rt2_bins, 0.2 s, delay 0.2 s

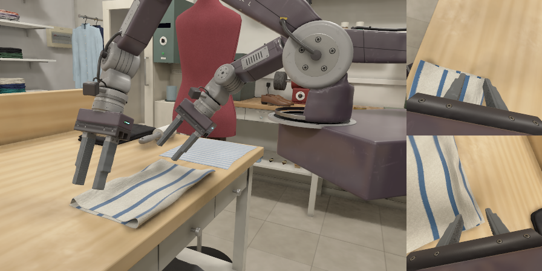R 448 362 914, 13 62 -78, 65 54 54, 52. L 238 569 916, -30 27 -91, 68 73 0, 42. Camera -385 535 1154, 93 -31 -22, -31 -95 4

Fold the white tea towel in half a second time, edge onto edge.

0 127 127 128 127 130 124 134 131 126 128 127 128 124 134
